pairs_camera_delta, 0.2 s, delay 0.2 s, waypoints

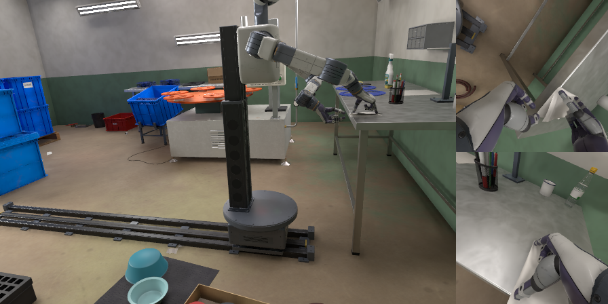R 735 -215 1598, 12 81 57, 98 0 -20, 71, tips 17 -11 124, 16 107 123, 6 44 74, -10 40 67, -21 39 60. L 606 -194 1566, 90 6 -44, -17 -86 -47, 3, tips 15 -34 124, 15 -61 126, 6 -44 74, -10 -40 66, -21 -39 59. Base. Camera 1146, -7 -95 -30

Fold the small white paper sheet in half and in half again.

R: position x=-10 y=-29 z=-30 rotation rx=-0.2 ry=-0.1 rz=+0.5 grip=-1 thumb thumb_x=-3 thumb_y=+0 thumb_z=+0 index index_x=-1 index_y=+0 index_z=+0 middle middle_x=+0 middle_y=+1 middle_z=+1 ring ring_x=+0 ring_y=+0 ring_z=-1 little little_x=+0 little_y=+0 little_z=+0 | L: position x=-9 y=-1 z=+31 rotation rx=-11.9 ry=-9.6 rz=+2.2 grip=+1 thumb thumb_x=+0 thumb_y=+0 thumb_z=+0 index index_x=+0 index_y=+0 index_z=+0 middle middle_x=+0 middle_y=+1 middle_z=-1 ring ring_x=+0 ring_y=-1 ring_z=+0 little little_x=+0 little_y=+0 little_z=+0 | base forward=+0 left=+0 turn_left=+0.0
